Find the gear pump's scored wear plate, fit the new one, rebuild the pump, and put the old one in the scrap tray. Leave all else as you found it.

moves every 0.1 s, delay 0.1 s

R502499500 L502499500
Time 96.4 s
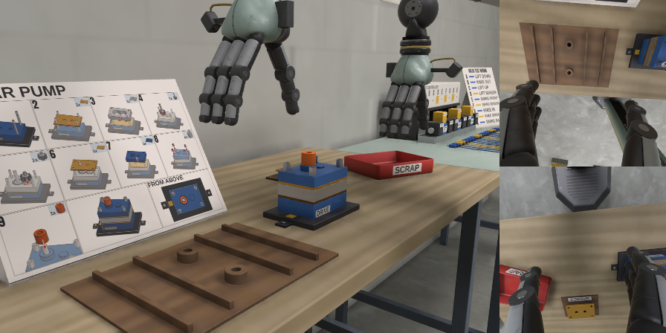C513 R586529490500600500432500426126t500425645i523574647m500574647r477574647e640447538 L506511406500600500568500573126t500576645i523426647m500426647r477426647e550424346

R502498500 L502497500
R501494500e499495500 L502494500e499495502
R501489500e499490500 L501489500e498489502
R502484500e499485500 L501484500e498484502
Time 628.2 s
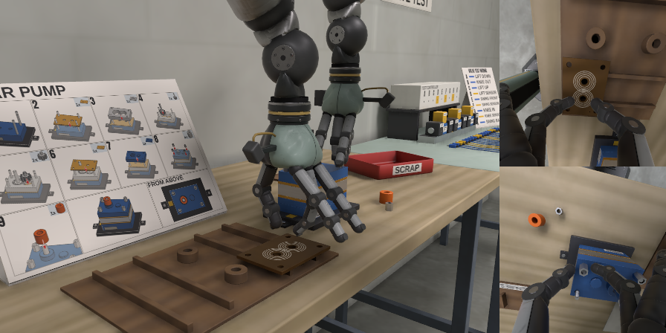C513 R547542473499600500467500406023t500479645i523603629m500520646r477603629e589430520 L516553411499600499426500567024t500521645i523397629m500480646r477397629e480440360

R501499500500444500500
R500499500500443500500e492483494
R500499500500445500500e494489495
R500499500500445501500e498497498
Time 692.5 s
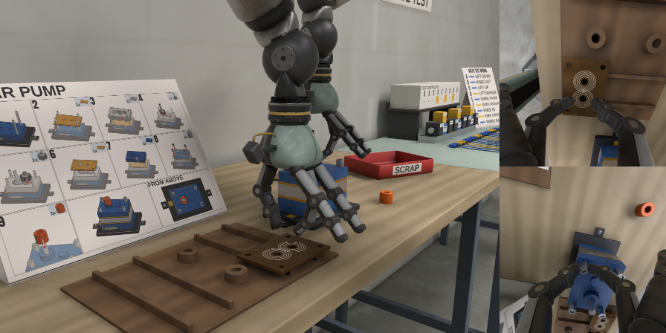C513 R536542483499600499581500441008t500487645i523604628m500514646r477603629e591438521 L516553411499600499426500567024t500521645i523397629m500480646r477397629e480440360

R502499500500555500500t500500499r500503497
R503500500500555500500e502506500
R503499500500555500500r500503497e500500500
R502499501500556500500t500502498r500503497e498498499
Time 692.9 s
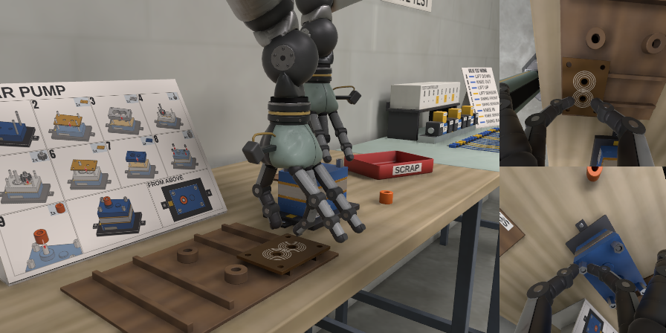C513 R536542483499600499520499402009t500486645i523604628m500513645r477603628e593442521 L516553411499600499426500567024t500521645i523397629m500480646r477397629e480440360

R502499501500556500500t500504498e500500500
R502498501500555500500t500505498e500499500
R502498501499555500500e500500500
R502498501499555500500e499497500
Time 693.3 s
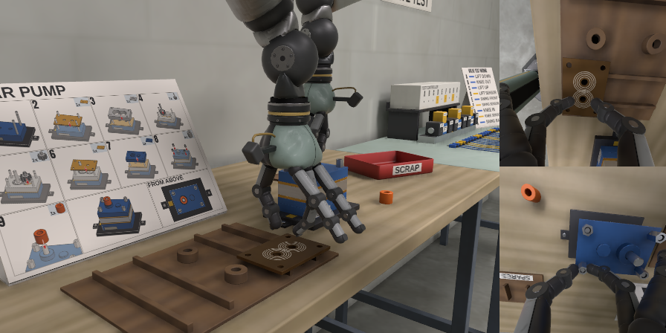C513 R535542483499600500431499427009t500486645i523604628m500513646r477605627e593442521 L515553411499600499426500567024t500521645i523397629m500480646r477397629e480440360

R502498500500555500500e498498499
R502499500500553500500e499500499
R502499500500540500500e498497499
R502499500500525500500t500501501
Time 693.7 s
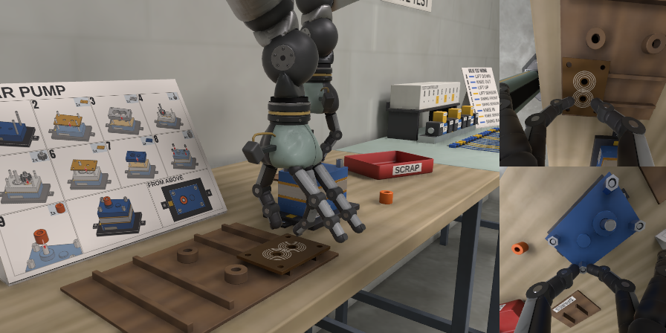C513 R536542484499600500400499498009t500486644i523604628m500513645r477605627e592441521 L515553411499600499426500567024t500521645i523397629m500480646r477397629e480440360

R502499500500511500500
Rt500503501
Rt500505500
R502499500500500500500t500506499
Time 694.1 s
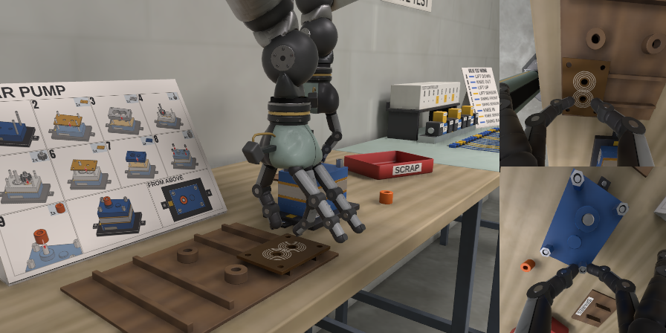C513 R536542484499600500401499514009t500486646i523604628m500513645r477605627e592441521 L515553411499600499426500567024t500521645i523397629m500480646r477397629e480440360

Rt500507497
R502500500t500505497m500493497r500501499
Rt500501499m500497499
Rt500499501m500499500r500501500
Rt500499501m500500499r500499500
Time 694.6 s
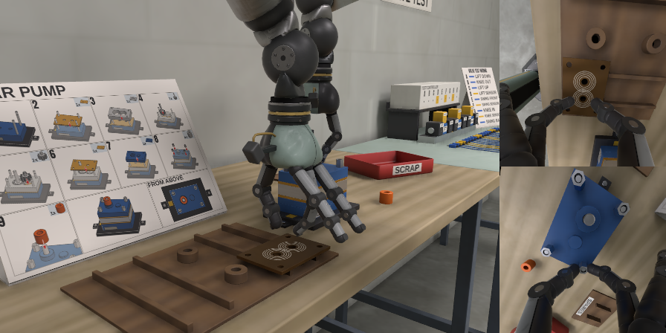C513 R536542484500600500401500514010t500486646i523604628m500514646r477605626e592441520 L516553411499600499426500567024t500521645i523397629m500480646r477397629e480440360

Rt500498501m500501500r500500501
Rt500498500r500501500
Rt500496500m500503500
Rt500493499m500507500r500500501
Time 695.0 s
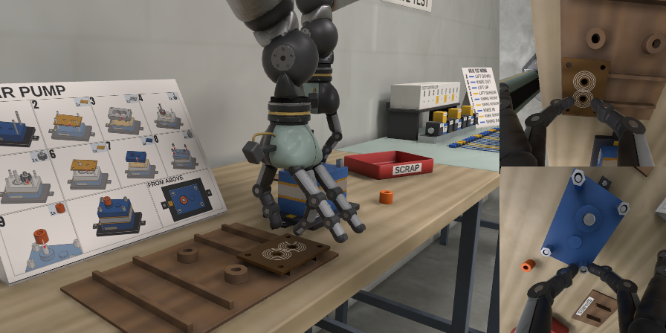C513 R536542484500600500401500514015t500484647i523604628m500516646r477605626e592441521 L516553411499600499426500567024t500521645i523397629m500480646r477397629e480440360

Ri500499501m500508501r500498502
Rt500496499m500504501
hold
Rm500498500
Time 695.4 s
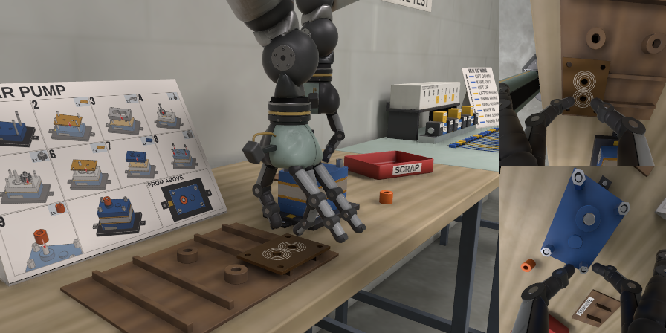C513 R536542484500600500401500514026t500478646i523603629m500521647r477601631e592441521 L516553411499600499426500567024t500521645i523397629m500480646r477397629e480440360

Rt500500499
hold
R501498500
R501492500
R501485499
R502479500500498500500e499482503
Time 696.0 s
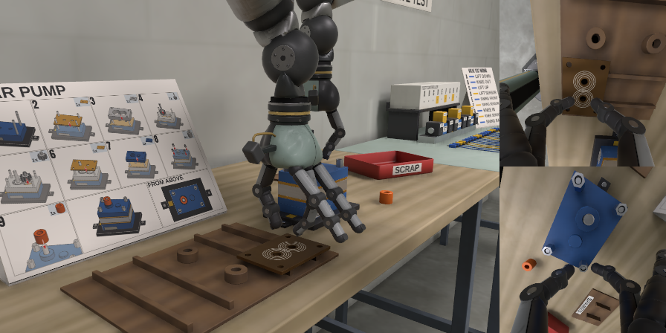C513 R536539484499600500401499514024t500478645i523603629m500520647r477601631e593439521 L516553411499600499426500567024t500521645i523397629m500480646r477397629e480440360

R505478500500495500500e498475503
R508483501500490500500e501477504
R511489501500485500500e505487505
R513494501500479500500e506493505
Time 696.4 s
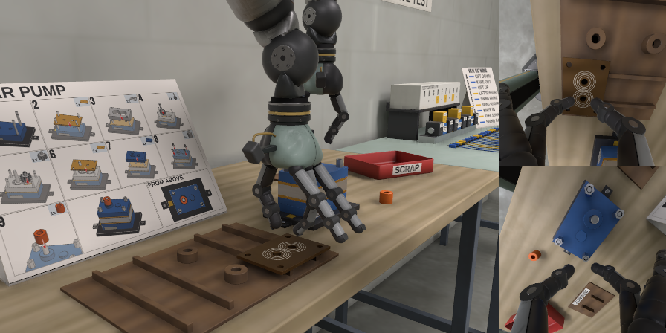C513 R538532484499600500400499499024t500478645i523603629m500520647r477601631e593430523 L516553411499600499426500567024t500521645i523397629m500480646r477397629e480440360

R516498501500473500500e507493505
R520500502500466500500
R523499502500462500500
R525500502500460500500
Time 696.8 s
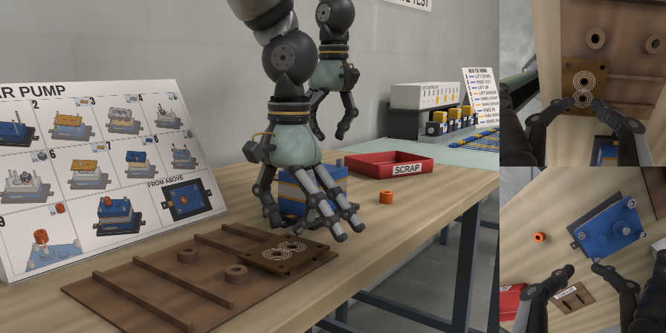C513 R546531484499600500413499451024t500478645i523603629m500520647r477601631e598427526 L516553411499600499426500567024t500521645i523397629m500480646r477397629e480440360

R525499502500459500500
R525499502500458500500
R525499502500458500500
R525499503500458500500
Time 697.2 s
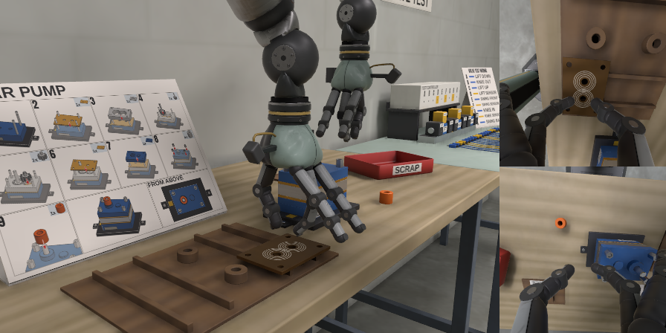C513 R557531485499600499459499409024t500478645i523603629m500520647r477601631e605424530 L516553411499600499426500567024t500521645i523397629m500480646r477397629e480440360

R525500503500458500500
R523501502500459500500
R523501501501459500500
R521501501500461500500e510492504
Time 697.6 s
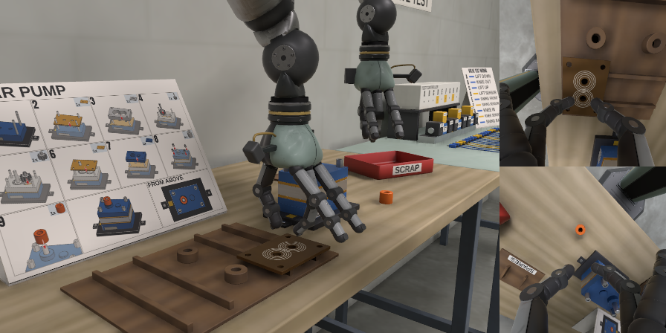C513 R567532486499600499521500402024t500478645i523603629m500520647r477601631e611422533 L516553411499600499426500567024t500521645i523397629m500480646r477397629e480440360

R520503502500464500500
R517509502500469500500
R516517502500472500500
R513527501500479500500
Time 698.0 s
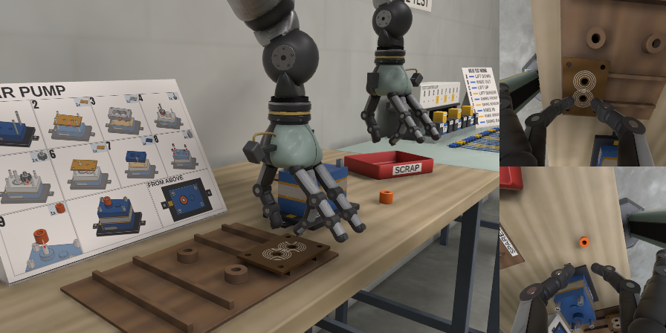C513 R575536486500600499565499424024t500478645i523603629m500520647r477601631e615423534 L516553411499600499426500567024t500521645i523397629m500480646r477397629e480440360

R509533501500486500500
R504531500500493501500e501525499
R500526499500498501500e499522498
R500520499e500519498
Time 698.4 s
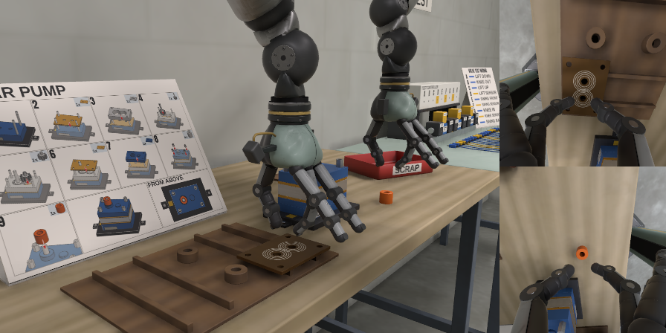C513 R577550487500600499575499433024t500478645i523603629m500520647r477601631e615433534 L516553411499600499426500567024t500521645i523397629m500480646r477397629e480440360

R501513499e503516499
R502509500e504513499
R501507500e503511499
R500504500e503507500
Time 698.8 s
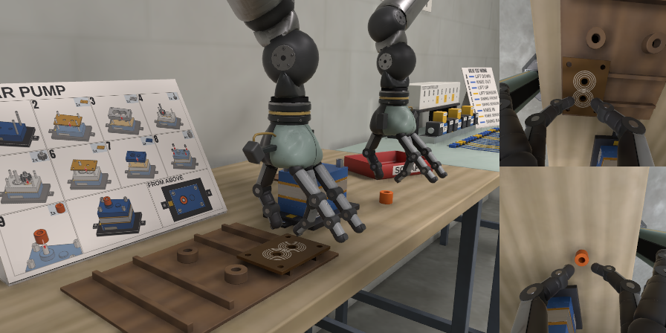C513 R577555487500600499575500433024t500478645i523603629m500520647r477601631e616438534 L516553411499600499426500567024t500521645i523397629m500480646r477397629e480440360

R501502499
hold
hold
hold
hold
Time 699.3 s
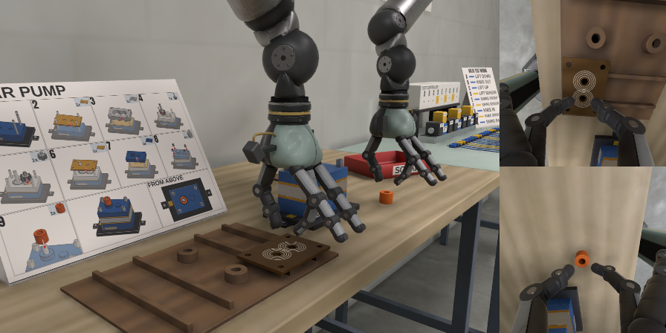C513 R577555487499600499575500433025t500478645i523603629m500521647r477601631e616439534 L516553411499600499426500567024t500521645i523397629m500480646r477397629e480440360

Rt500498500m500501500
Rt500495500m500505500
Rt500492500m500508500
Rt500490500m500510500
Rt500488500m500511500
Rt500488500m500512500
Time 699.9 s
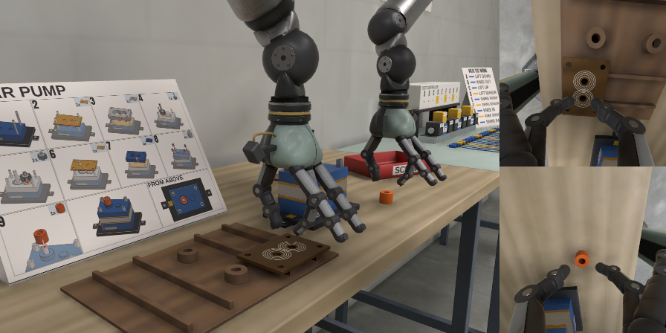C513 R577555487499600499575500433045t500468645i523603629m500531647r477601631e616439534 L516553411499600499426500567024t500521645i523397629m500480646r477397629e480440360

Rt500487500m500512500
Rt500487500m500512500
Rt500487500m500512500
Rt500488500m500512500
